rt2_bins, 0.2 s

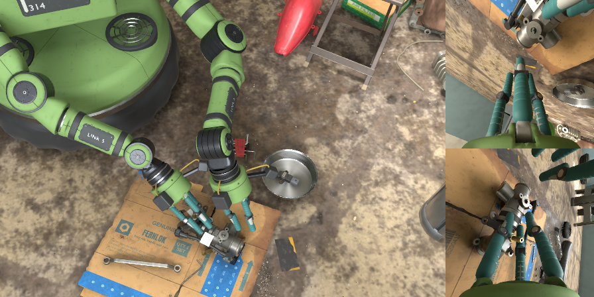R 617 213 93, 69 47 -56, 45 32 83, 24. L 660 303 135, 46 20 -87, -80 -34 -50, 29. Camera 1145 95 1264, -52 16 -84, 28 96 1

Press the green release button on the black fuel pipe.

0 128 128 128 128 128 128 199 141 106 122 129 127 120 182
